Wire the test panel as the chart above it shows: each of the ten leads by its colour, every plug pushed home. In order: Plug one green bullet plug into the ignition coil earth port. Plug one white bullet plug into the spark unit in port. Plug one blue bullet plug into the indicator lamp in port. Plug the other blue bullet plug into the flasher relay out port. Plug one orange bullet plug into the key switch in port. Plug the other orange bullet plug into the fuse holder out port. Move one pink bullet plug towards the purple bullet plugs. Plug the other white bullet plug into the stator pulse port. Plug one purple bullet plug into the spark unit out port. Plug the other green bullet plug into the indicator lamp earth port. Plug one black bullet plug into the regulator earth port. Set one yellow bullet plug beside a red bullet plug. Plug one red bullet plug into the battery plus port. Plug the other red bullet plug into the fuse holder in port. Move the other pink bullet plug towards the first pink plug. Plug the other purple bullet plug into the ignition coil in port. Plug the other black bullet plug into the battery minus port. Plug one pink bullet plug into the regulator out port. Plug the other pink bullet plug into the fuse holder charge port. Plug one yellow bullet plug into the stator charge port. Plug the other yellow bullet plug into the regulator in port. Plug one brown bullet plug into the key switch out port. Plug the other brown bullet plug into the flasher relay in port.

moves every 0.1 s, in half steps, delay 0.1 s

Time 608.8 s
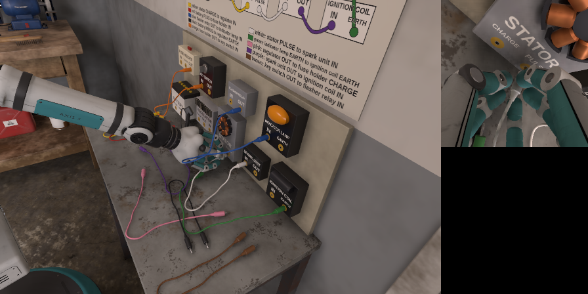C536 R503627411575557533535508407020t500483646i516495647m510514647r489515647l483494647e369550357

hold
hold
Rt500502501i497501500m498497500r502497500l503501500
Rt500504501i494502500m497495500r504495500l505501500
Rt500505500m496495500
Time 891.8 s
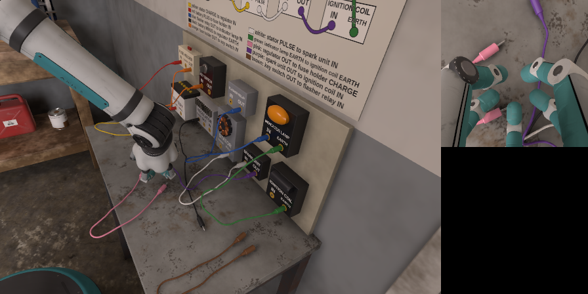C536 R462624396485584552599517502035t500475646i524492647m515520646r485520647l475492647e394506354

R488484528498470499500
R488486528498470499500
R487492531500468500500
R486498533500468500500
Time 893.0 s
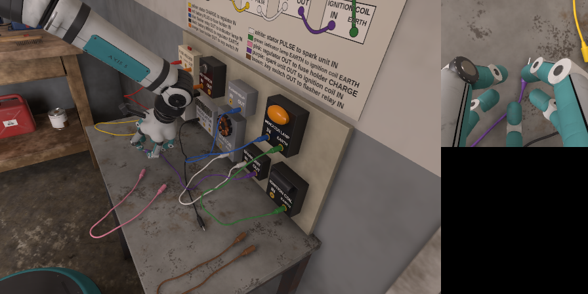C536 R453624419458587527574515565035t500475646i524492647m515520646r485520647l475492647e400513369

R482504532499472497500
R485502529499476497500
R488502521500482500500
R493502514500486500500
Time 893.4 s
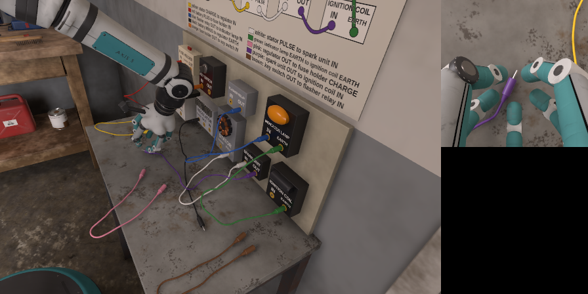C536 R449626426455587518560515579035t500475646i524492647m515520646r485520647l476492647e400516375

hold
hold
hold
hold
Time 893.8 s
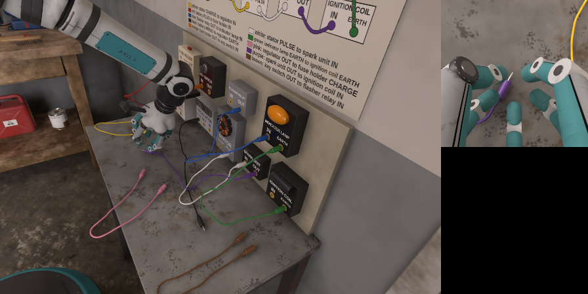C536 R449626427454587516556515581035t500475646i524492647m515520646r485520647l476492647e401517377

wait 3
R499502497
R498506499
R498508499500498500500
R497508501
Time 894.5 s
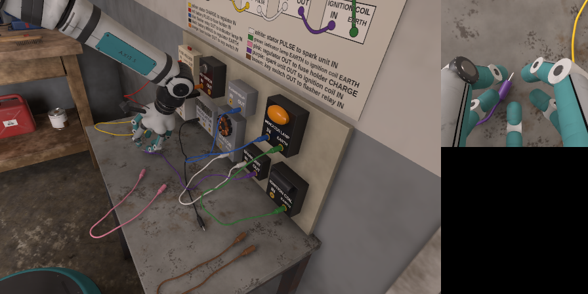C536 R449627427454587516557515581035t500475646i524492647m515520646r485520647l475492647e401517377

R497510501499498502500
R496510501
R496508501502498501500
R496508499
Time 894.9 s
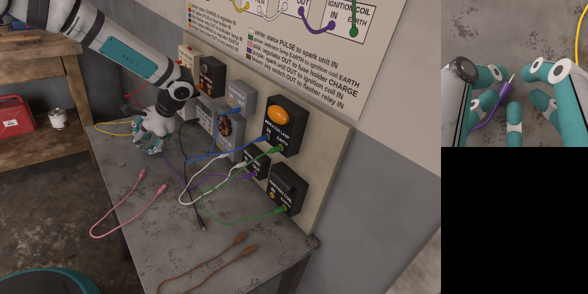C536 R448629427453587515555516582035t500475646i524492647m515520646r485520647l475492647e402519378

R498510499
R498510499499500502500
R498510499
R499508497
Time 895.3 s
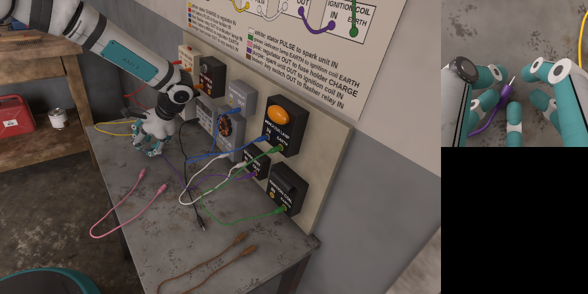C536 R448632427452587515554516582035t500475646i524492647m515520646r485520647l475492647e403520379

R499506497
R499506497
R500506500
hold
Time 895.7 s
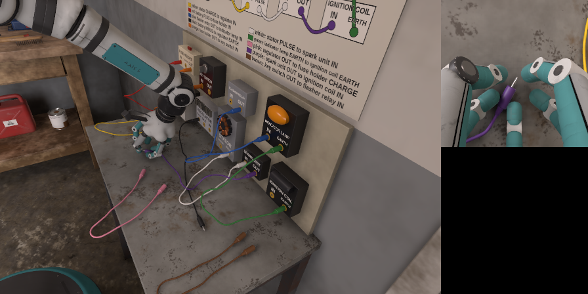C536 R448633427452586515554516582034t500475646i524492647m515520646r485520646l476492646e404520379

R498506499r499501501
hold
Rr498502501l497501501
Rr497503502
Rl496501502
Rr496503502
Rt500503500i496501500m498497500r500499501l500502501
R496504499t500507500i493502500m496495500r502496501l504503501
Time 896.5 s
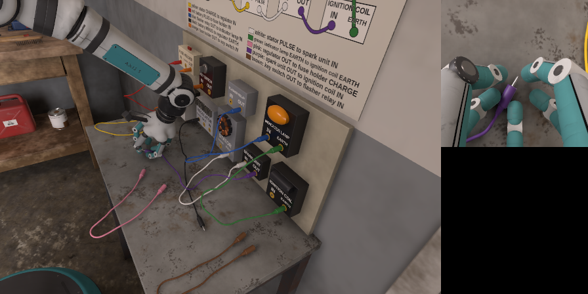C536 R448634427452587515554516582033t500475646i524492647m515520646r487519646l478491646e404521379

R496506499t500510500i490503500m494492500r504493501l507504501
Rt500505500i494502500m497496500r501497501l503502501
Rt500505500i495502500m497496500r497502501l496500501
Rt500501499i496501498m498497498r500497499l502503499
